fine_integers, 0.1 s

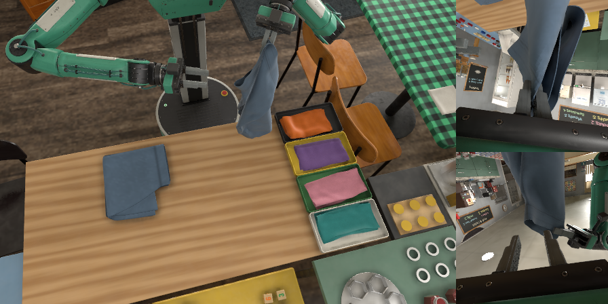R 518 -40 479, 35 94 0, -94 35 1, 36. L 521 153 557, 71 -50 -50, 58 81 0, 5. Base. Camera 1132 -151 1293, -39 13 -91, 26 97 3
51809,-3998,47881,-9353,13587,9456,3644,52131,15277,55731,6506,20112,-3713,476,0,0,0

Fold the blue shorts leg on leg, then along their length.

51786,-4002,47891,-9353,13588,9455,3644,52102,15285,55791,6482,20097,-3702,0,0,9,0
